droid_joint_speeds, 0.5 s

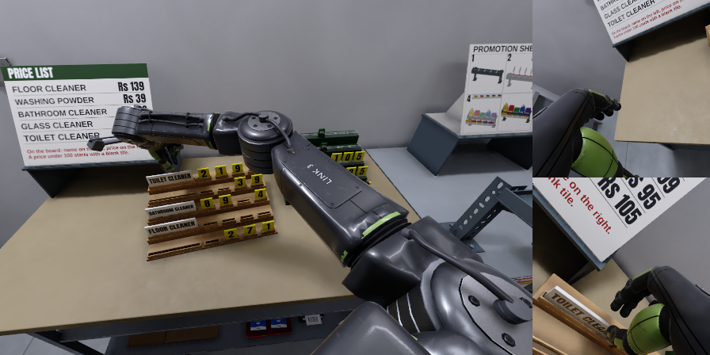R joints 95 8 -99 49 59 -77 65, 695 -125 170, -1 -18 -98, 93 -37 6, 17, tips 15 31 125, 24 63 125, 6 63 125, -10 40 66, -22 39 59. L joints 97 63 -60 115 79 -98 48, 450 277 335, 0 0 -100, -100 0 0, 96, tips 15 12 123, 21 -106 124, 4 -106 125, -13 -107 122, -28 -104 102. Torso joints 411. Base. Head -36 40. Camera 93 -48 569, 62 -45 -64, -59 -81 0

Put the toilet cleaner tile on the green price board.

[-0.04, -0.12, 0.02, -0.18, 0.00, 0.04, -0.06, 0.82, 0.000, 0.000, 0.000, 0.000, 0.000, 0.000, 0.000, 0.000, 0.000, 0.000, 0.000, 0.000, 0.000, 0.000, 0.000, 0.00, 0.00, 0.00, 0.00, 0.00, 0.00, 0.00, 0.00, 0.000, 0.000, 0.000, 0.000, 0.000, 0.000, 0.000, 0.000, 0.000, 0.000, 0.000, 0.000, 0.000, 0.000, 0.000, 0.000, 0.000, 0.000, 0.000, 0.00, 0.00]
